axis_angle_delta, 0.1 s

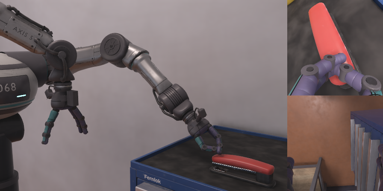R 324 9 112, 0 0 -100, 0 100 0, 83, tips 0 -50 96, 8 49 97, -8 49 97. L 555 277 55, 77 0 -64, -37 -81 -45, 0, tips 0 -2 91, 8 6 95, -8 0 96. Camera 872 -382 307, -63 76 -17, 77 64 0

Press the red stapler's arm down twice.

right position: 0.2 0.1 0.0; rotation: -0.59 0.74 0.33 0.1
left position: 0.1 0.2 -1.1; rotation: -0.09 0.97 0.20 0.8; thumb: 0.0 0.4 0.1; index: 0.0 -0.6 0.3; middle: 0.0 -0.2 0.2
